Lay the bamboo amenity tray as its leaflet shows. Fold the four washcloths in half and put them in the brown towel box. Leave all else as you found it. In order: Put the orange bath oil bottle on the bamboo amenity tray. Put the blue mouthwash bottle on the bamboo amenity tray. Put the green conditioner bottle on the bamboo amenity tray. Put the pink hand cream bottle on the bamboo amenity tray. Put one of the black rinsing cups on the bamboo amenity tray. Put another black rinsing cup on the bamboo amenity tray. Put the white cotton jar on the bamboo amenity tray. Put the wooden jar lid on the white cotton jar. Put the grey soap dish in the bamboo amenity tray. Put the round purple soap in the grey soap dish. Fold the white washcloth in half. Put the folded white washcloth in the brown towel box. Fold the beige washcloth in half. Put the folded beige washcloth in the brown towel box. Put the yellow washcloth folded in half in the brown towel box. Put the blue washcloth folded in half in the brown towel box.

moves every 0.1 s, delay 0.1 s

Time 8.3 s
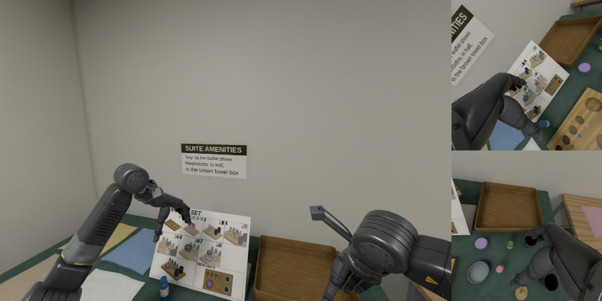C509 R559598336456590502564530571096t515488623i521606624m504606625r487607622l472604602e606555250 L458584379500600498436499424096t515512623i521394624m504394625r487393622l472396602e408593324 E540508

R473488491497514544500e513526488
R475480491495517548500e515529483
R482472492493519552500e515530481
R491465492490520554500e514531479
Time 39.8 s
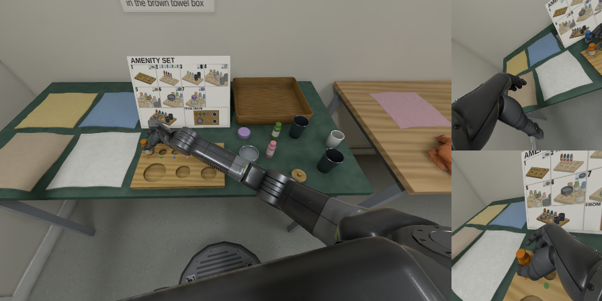C553 R426629356419557488485501599030t515516625i515578626m506543574r490540565l478539557e538612302 L356569292501600499520499402096t515512623i521394624m504394625r487393622l472396602e368577219 E488552

hold
R504491500t500495500i500505500l500500501 L506499505t500495501i500505501m500506500r500506500l500504502e498493495
R507483501l500500501 L511500512t500489501i500511501m500511500r500511500l500508504e497487492
R513475501 L516501520500501500500t500489501i500512501m500512500r500512500l500508504e496483494
R518471500500500499500 L519502525t500488500i500512500m500512500r500512500e495479498
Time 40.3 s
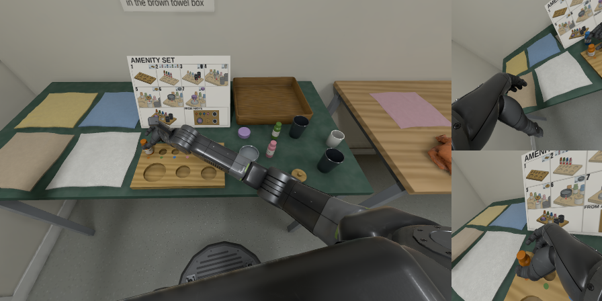C553 R427626356419557488485501599034t515513625i515581626m506543574r490540566l479539559e539611303 L358569294501600499520499402092t515507624i521400625m504399625r488399622l472400604e368574218 E488552

R525469500500500497500 L522504530500502500500t500488500i500511500m500512500r500512500l501506503
R531468500500500495500 L523504532t500496500i500501500m500501500r500506500l501507503e494469501
R534472502501499494500 L521504529501501500500t501482500i500508500m500505500r500506500l500510502e496478508
R533476503501499493500 L519504526t500496500i500503500m500504500l500507501e498499519
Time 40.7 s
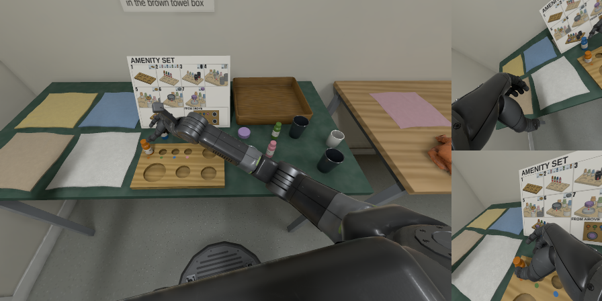C553 R436614356421560488486501599037t515511625i515583626m506543574r490540566l479539559e546609306 L366571305501600498518498402065t515493624i521413626m504413625r488413622l473408608e365563217 E488552

R534481504501500492500 L519505527501501500500t500489500i500506500m500505500
R538483505501500491500 L522507530t499504500i500501500m500501500
R544485507501499489500e530482512 L525508532500502500500m500501500
R547488507502499489500e532481510 L527509533
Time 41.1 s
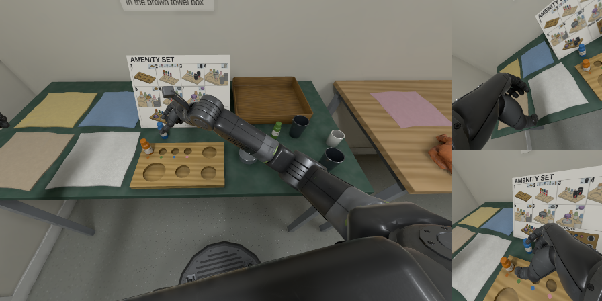C553 R450606358428569489486501599037t515511625i515583626m506543574r490540566l479539559e556604311 L373573316501600499517498401053t515484625i521417626m504416625r488416622l472415609e365566229 E488552

R548491506502499488500 L528509533501502500500
R547493506502498488500 L527510531m500501500
R547492507502498487500 L525510530501502500500
R545492508502498487500 L525510530
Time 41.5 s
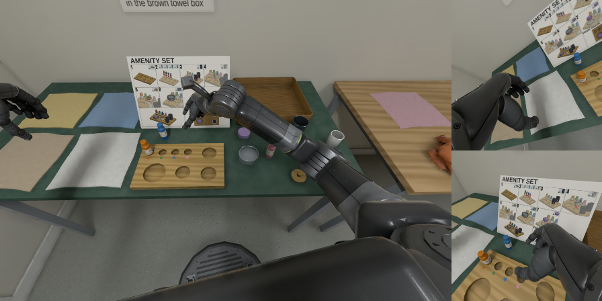C553 R469603361441580490485501599037t515511625i515583626m506543574r490540566l479539559e569598314 L384578330502600499515498401057t515489625i521417626m504416625r488416622l472415609e369573245 E488552

R545493509502497487500 L526511530500502500500
R544494511502497488500 L526511528
R544495512502497487500 L524512527500501501500
R545495512502498487500e525480501 L524513527501501501500
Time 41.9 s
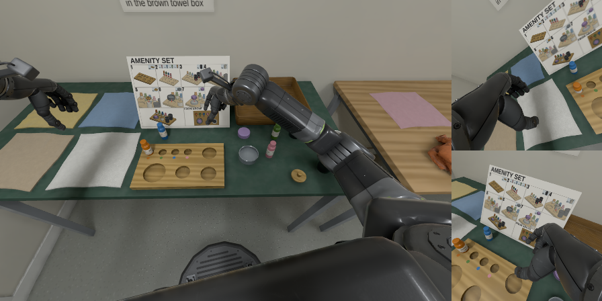C553 R488601365456589491481501598037t515511625i515583626m506543574r490540566l479539559e580591315 L393583342502600498512498401057t515489625i521417626m504417625r488416622l472415609e374577257 E488552

R546496512502498488500 L524514526501502500500
R547496512502498489500 L525515526
R546495511502499489500 L526516527500502500500
R545496509502499489500 L527518526
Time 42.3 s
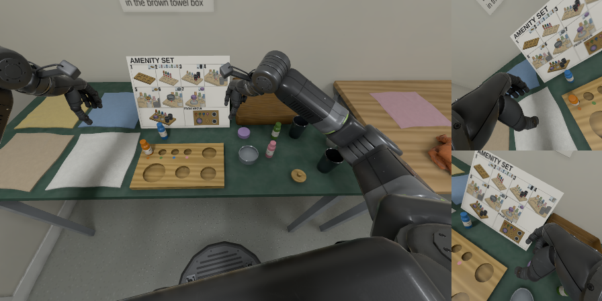C553 R507600370472596493479501598037t515511625i515583626m506543574r490540566l479539559e590584314 L403589353501600499510498401057t515489625i521417626m504417625r488416622l472415609e381580267 E488552

R545499509501499490500 L526520525501502500500e523512521
R546503509501499491500 L525523525
R546507510502500492500 L525525524501502500500
R545514510502500493500 L526526523
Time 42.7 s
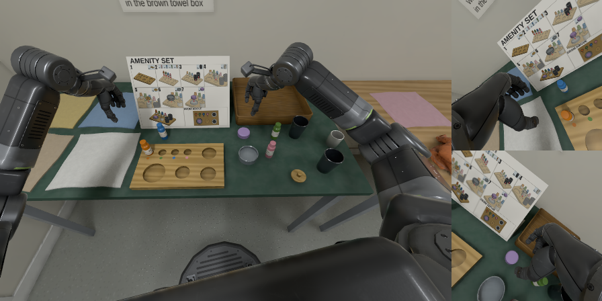C553 R526600374486599494478502597037t515511625i515583626m506543574r490540566l479539559e599580311 L413598364502600499508498400057t515489625i521417626m504417625r488416622l472415609e389584275 E488552

R541519509501500494500 L524523521500501500500
R536521506501500495500 L521522518500501500500
R530519504501500496500 L517519516
R527516504501500496500 L516518513501501500500
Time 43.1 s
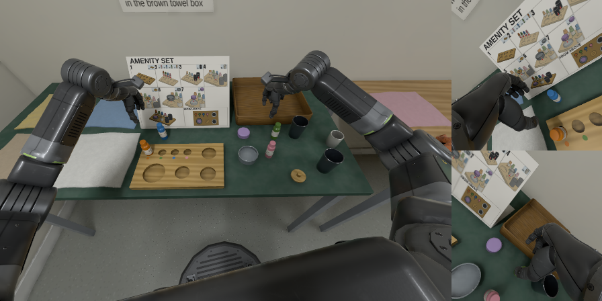C553 R543607378494600496478503597037t515511625i515583626m506543574r490540566l479539559e607579304 L423608373501600498506498400057t515489625i521417626m504417625r488416622l472415609e397587281 E488552

R523514504501500496500 L515516512501501500500
R520513504501500497500 L513515510
R516511504501500498500 L510512508500501500500
R513509502 L508509506
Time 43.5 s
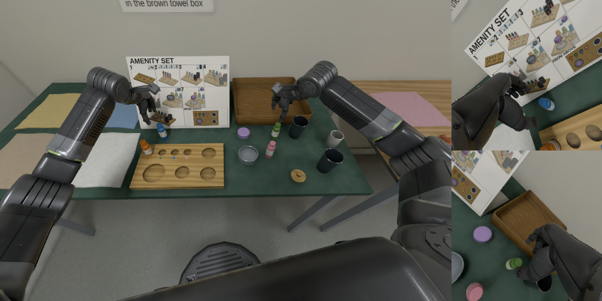C553 R553614380499600497478503597037t515511625i515583626m506543574r490540566l479539559e611579300 L429615379501600498505498400057t515489625i521417626m504417625r488416622l472415609e403589284 E488552

R509506500501500499500 L505505504
L503502501501500500500
hold
L499499499
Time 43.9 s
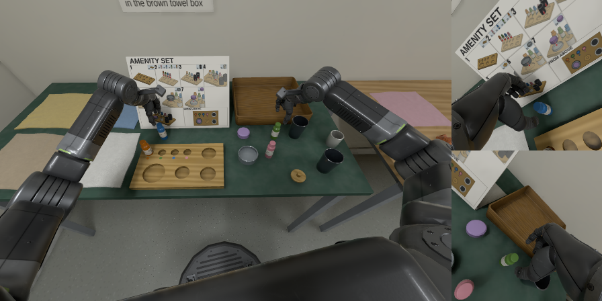C553 R558617381501600498478502597037t515511625i515583626m506543574r490540566l479539559e612579298 L432618381501600498504498400057t515489625i521417626m504417625r488416622l472415609e405590286 E488552

hold
hold
hold
R498498499 L499498498
L499497498
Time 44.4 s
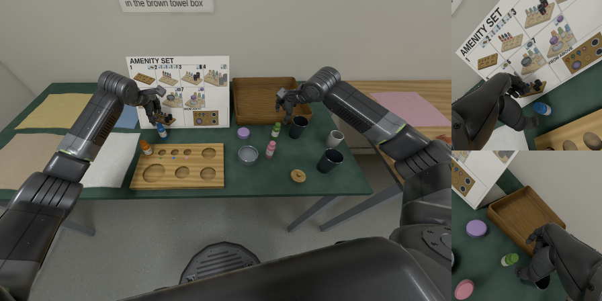C553 R558617381501600498478502597037t515511625i515583626m506543574r490540566l479539559e612579298 L432618381501600499504499400057t515489625i521417626m504417625r488416622l472415609e405590286 E488552

hold
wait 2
Lt500501500i500499500
Lt500505501i499494501m500509497r500505499l500501500
Lt500513500i497485500m500527483r500523491l502515500
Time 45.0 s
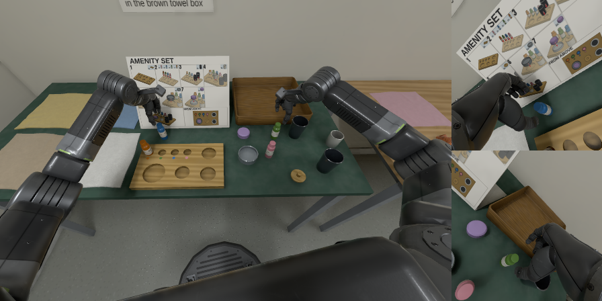C553 R557617381501600498478502597037t515511625i515583626m506543574r490540566l479539559e612579298 L431618381501600499504499400057t515489625i521417626m504417625r488416622l472415609e405590286 E488552

Lt500519499i495482499m501535464r502541468l506538487
Lt500518498i495484497m502529455r503537453l507545463
R499499498 Lr502520456l503530454
Lm501504484r501504475l501509465
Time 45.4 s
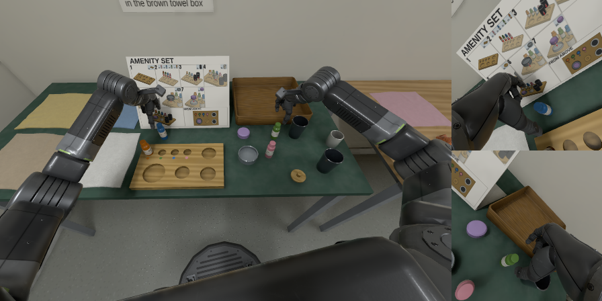C553 R557617381501600498478502597037t515511625i515583626m506543574r490540566l479539559e612579298 L431618381501600499504499400068t515509624i516397625m505455584r490459583l478459586e405590286 E488552

Lm501500495l500500487
R499498499 Lm500500498r500500497l501500498
Ll501500498
Ll500499497
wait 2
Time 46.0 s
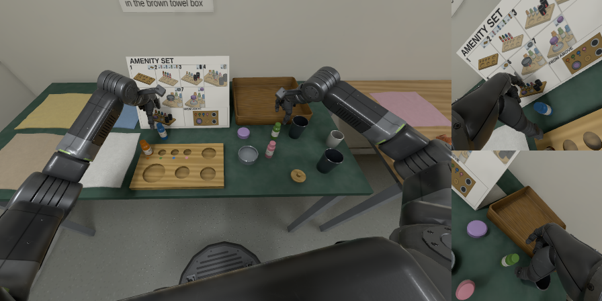C553 R557617381501600498478502597037t515511625i515583626m506543574r490540566l479539559e612579298 L431618381501600499504499400071t514512623i515395624m506457575r490460566l479461560e405590286 E488552

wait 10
R500505499t500502500i500498500 L499504498t500493502i500509502
R500511499t500504499 L500510498t500487502i500515502
R501517499t500511499i500491499m500500498r500500498l500500499 L500516499t500484501i500517501
R501518499t500502500i500499500m500501500r500500501l501500500e501503498 L501518499i500512500
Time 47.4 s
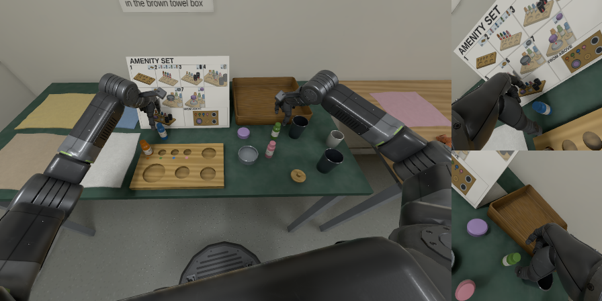C553 R557620381501600498478502597033t515514624i515581626m506543574r490540566l478539559e612580298 L432621381501600499504499400057t515503625i515406626m506457575r490460566l478461560e405591285 E488552

R500519499t500498500r500500501 L500518499t500492499i500511500
R499515499m500500501r500500501 L500515498t500490500i500506500
R498512498 L499512499t500494500i500505500
R498508499 L499510499t500495500
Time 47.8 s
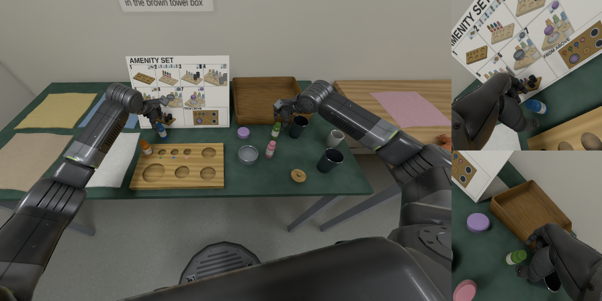C553 R557628381501600498478502597033t515514624i515580626m506544574r490540566l479539559e612582297 L432628381501600499504499400037t515489625i515419625m506457575r490460566l478461560e406594284 E488552

R499504499 L499506499i500504500
L500501499t501488499i501514499m500500497r500499498l501500498
Lt500499500i500502500m500500499r500499500l501500500
Li500496500m500500501
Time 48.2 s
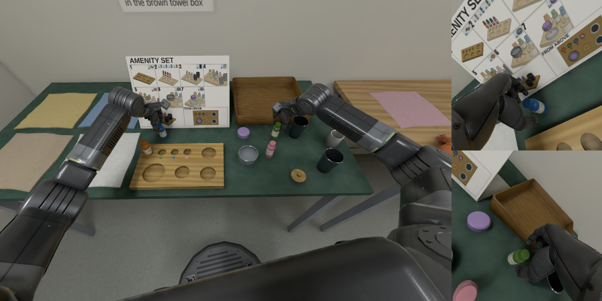C553 R557629381501600498478502597033t515514624i515580626m506543574r490540566l479539559e612583297 L432630381501600499504499400026t515483624i516427625m506457573r490460565l479461559e407595283 E488552

Lm500500502r500500501l500500501
Rt500501500i500499499 Lt500501500i499499500
Rt500506500i500495499 Lt501495500i500505500
Lt500494500i500505500
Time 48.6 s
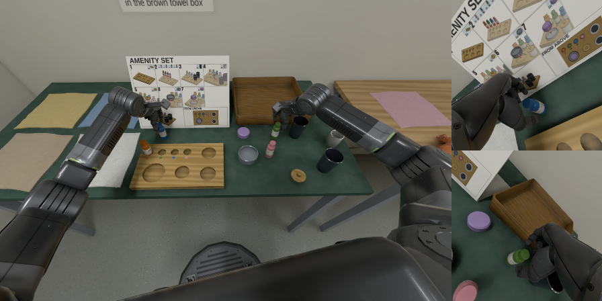C553 R557629381501600498478502597031t515515624i515579625m506543574r490540566l479539559e612583297 L432630381501600499504499400031t515485624i515423625m506457574r490460566l479461560e407595283 E488552

Ri500495500 Li500505500
Rt500504500i500496500 Lt500496500i500505500
Rt500503500i500496500 Lt500496500i500505500
Rt500503500i500496500 Lt500496500i500505500
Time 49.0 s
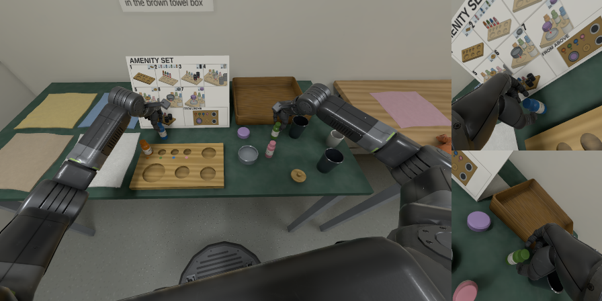C553 R557629381501600498478502597023t515520624i515573625m506543574r490540566l479539559e612583297 L432630381501600499504499400023t515480624i515428625m506457574r490460566l479461560e407595283 E488552

Rt500503500i500496500 Lt500496500i500505500
Rt500504500 Lt500496500i500505500
Ri499497500 Lt500496500i500505500
Rt499504500i499497500 Lt500496500i500505500
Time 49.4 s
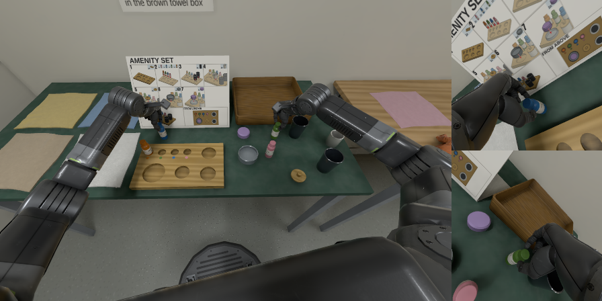C553 R557629381501600498478502597017t516524624i516570625m506543574r490540566l479539559e612583297 L432630381501600499504499400015t515475624i515433625m506457574r490460566l479461560e407595283 E488552

Rt500504500i500496500 Lt500495500i500505500
Ri500496500 Lt500495500i500505500
Rt500504500i500496500 Lt500495500i500501500
Rt500504500i500496500 Lt500495498i501507498m500500499l500500499
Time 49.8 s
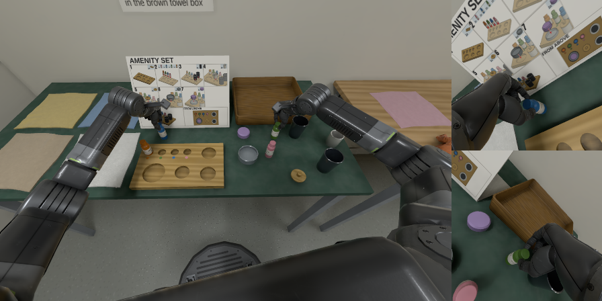C553 R557629381501600498478502597011t515528624i515566625m506543574r490540566l479539559e612583297 L432630381501600499504499400010t515471625i515437626m506457574r490460566l479461560e407595283 E488552

Rt500504500i501496500 Lt501488496i502515495m500500497r500500497l500500498
Rt500503499i501496499 Lt502481493i504522491l501500497
Rt501511496i502488496m500500498r500500497l500500498 Lt502479493m500500497r500500497
Rt502519493i503481493m500500497 Lt502479493i503521492m500500497r500500497l501499497
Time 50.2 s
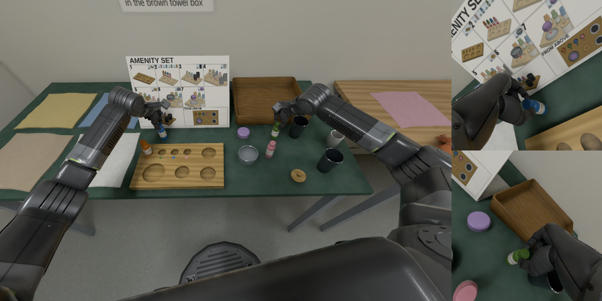C553 R557629381501600498478502597009t515529624i516564625m506543574r490540566l479539559e612583297 L432630381501600499504499400007t515470624i517439625m506457572r490460563l479461557e407595283 E488552

Rt502521493i503481493m500500497r500500497l501500497 Li502520492m500500497r500500497
Ri503481493m500500497r500500497l501500497 Lm500500497l501500498
Rm500500497r500500497 L499499499m500500497r500500497l500500498
Rm500500497r500500497l500500498
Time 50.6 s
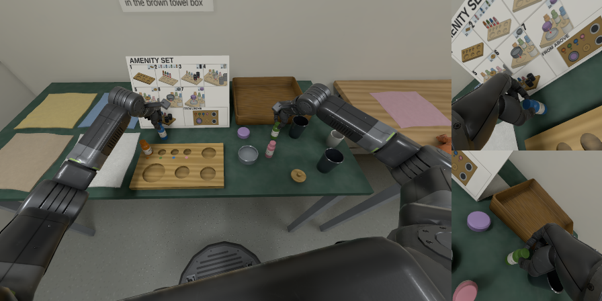C553 R557629381501600498478502597007t515531624i516563625m507544570r490540562l479539556e612583297 L432630381501600499504499400007t515470624i516439625m506456568r490460561l479460555e407595283 E488552

Rm500500497r500500497l500500498 Lm500500497r500499497l500500498
L500498499
R499493499m500500497r500501497l500501498 L500494499m500500497l500499498
R499487499500501500500 L500489499
R499480499m500500497l500501498 L500483500m500499498r499499499
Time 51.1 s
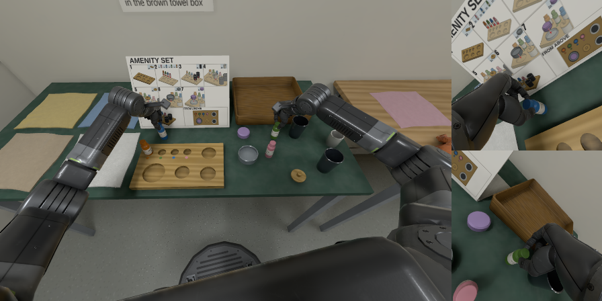C553 R557629381501600498478502597007t515531624i516563625m507544566r490540559l479539553e612582297 L432629381501600499504499400007t515470624i516439625m506456565r490459557l479460552e407595283 E488552

R498476498 L500479499
R497472498m500501498r500501499l500501499 L502478496
R495473497500499500500 L504482491t503479493r500499499l500499499
R491477495500497500500 L509486484
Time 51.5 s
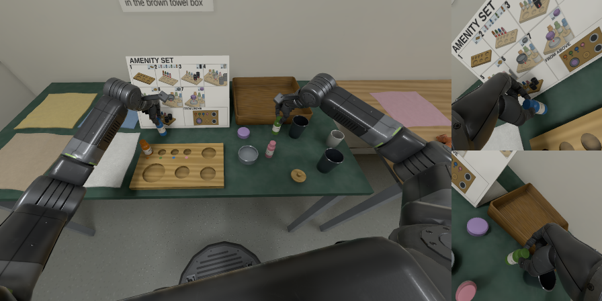C553 R557620381501600498479502598007t515531624i516563625m507544563r490541557l478541551e612580298 L433622381501600499504499400008t515470624i516439625m506455563r490458557l478459551e406592285 E488552

R487483492500496500500t503520493r499501499l500501500 L513490479
R483486490500496500500 L515492476e494504493
R482487490500496500500 L515493476
R479488489500495500500 L514495478
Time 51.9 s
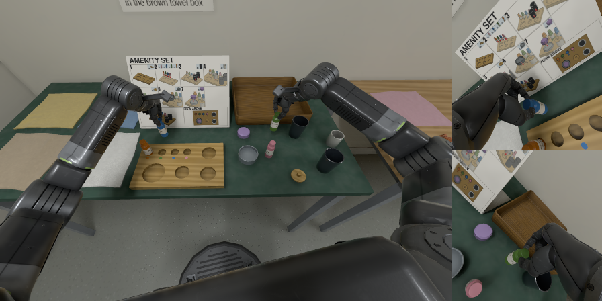C553 R552613378501600498474502597008t516531624i516563625m507545563r490542556l478542551e611578300 L437618374501600499504499400008t515470624i516439625m506455563r490457556l478458551e404594282 E488552

R477489488500495500500 L513496479
R476491488500494500500 L512498481
R475492487500494500500 L511499482
R474493486500494500500 L509501484
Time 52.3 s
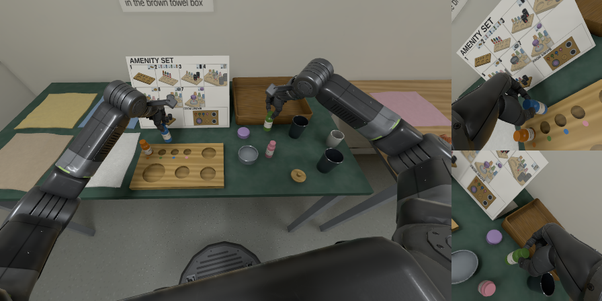C553 R544609374501600498468502595007t516531624i516563625m507545563r490542556l478542551e609579302 L443616365501600499504499400008t515470624i516439625m506455563r490457556l478458551e403596280 E488552

R474493486500494499500 L508503486
R475495487500495500500 L506505489
R477497488499495500500 L505508491
R480499489499495500500 L503509492
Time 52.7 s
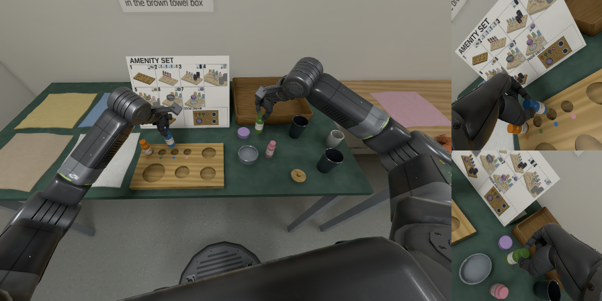C553 R534607370501600498460502592007t516531624i516563625m507545563r490542556l478542551e605580305 L447618360501600499504499400008t515470624i516439625m506455563r490457556l478458551e403598278 E488552

R484499491500496500500e494499505 L503508493
R488499493500497500500 L502506494
R491498495 L502504495
R494498497500499500500 L501502497
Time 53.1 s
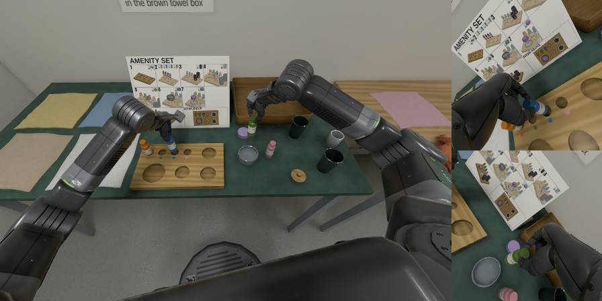C553 R527607366502600498455503589007t516531624i516563625m507545563r490542556l478542551e602580307 L448622358501600499504499400008t515470624i516439625m506455563r490457556l478458551e403601275 E488552

hold
hold
hold
L501499499
L501501499
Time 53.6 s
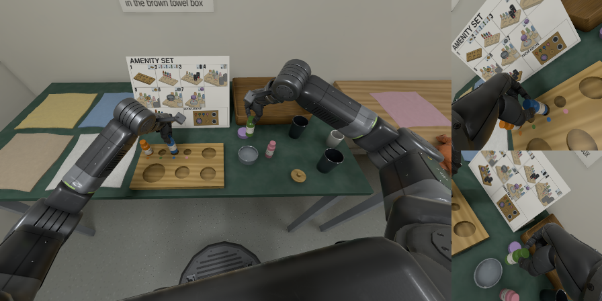C553 R526607366502600498454503589007t516531624i516563625m507545563r490542556l478542551e602580308 L449623357501600499504499400008t515470624i516439625m506455563r490457556l478458551e403601275 E488552

L501502498
L501502498
L500502498
L500502498
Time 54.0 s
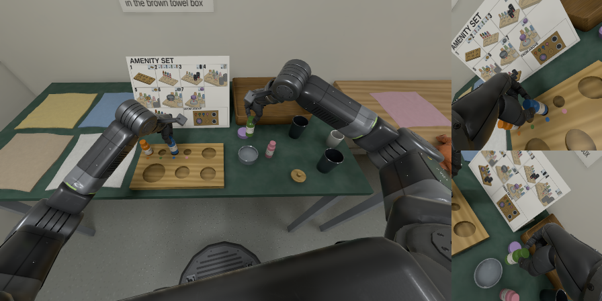C553 R526607366501600497454503589007t516531624i516563625m507545563r490542556l478542551e602580308 L449624357501600499504499400008t515470624i516439625m506455563r490457556l478458551e403602275 E488552

L499503498
L499502498
L499502499
L500502499
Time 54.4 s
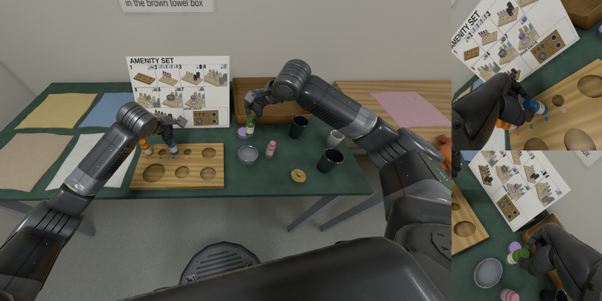C553 R526607366501600497454503589007t516531624i516563625m507545563r490542556l478542551e602580308 L449625357501600499504499400008t515470624i516439625m506455563r490457556l478458551e403602274 E488552

L500503499
L499502499
L498502499
L499501499
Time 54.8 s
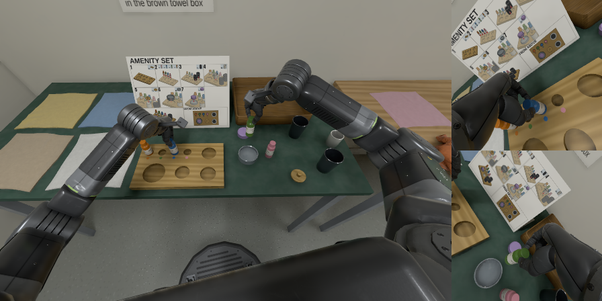C553 R526607366501600497454503589007t516531624i516563625m507545563r490542556l478542551e602580308 L449627357501600499504499400008t515470624i516439625m506455563r490457556l478458551e403603274 E488552

L500501499
L500501499
L500502499
hold
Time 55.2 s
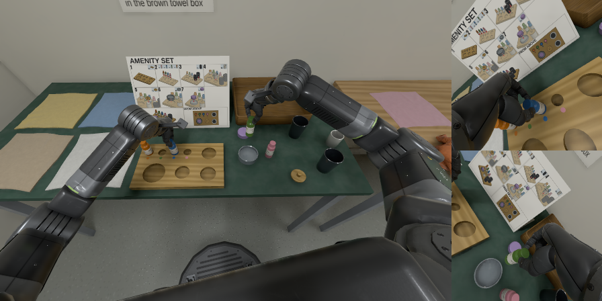C553 R526607366502600498454503589007t516531624i516563625m507545563r490542556l478542551e602580308 L449628357501600499504499400008t515470624i516439625m506455563r490457556l478458551e403603273 E488552

Rt503519494r500501500 L499501499
L499501499
L499502499
L499499499
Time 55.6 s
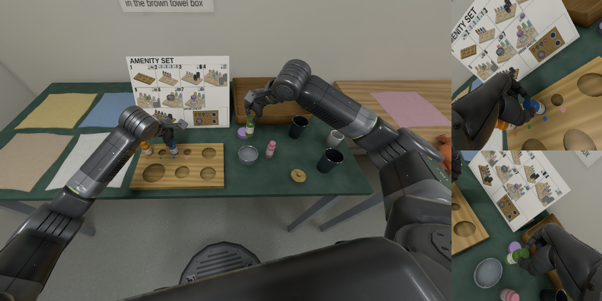C553 R526607366501600498454503589008t517531624i516563625m507545563r490543556l478542551e601580308 L449628357501600499504499400008t515470624i516439625m506455563r490457556l478458551e403603273 E488552

hold
hold
hold
hold
hold
